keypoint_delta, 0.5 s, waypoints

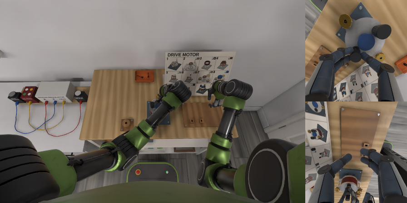R 322 715 379, 0 100 0, 22 0 -98, 20, tips 0 -19 145, 12 18 147, -12 18 146. L 72 762 389, -1 100 1, -64 -1 77, 18, tips 0 19 145, 12 -15 146, -12 -17 147. Base. Head 0 62. Camera 1755, 0 88 47, 100 0 0

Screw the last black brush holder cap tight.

R500500500499500504501500495t500499500i500500500m500500500 L500500500520499494482499508t500489496i500506498m500510497 B500500500
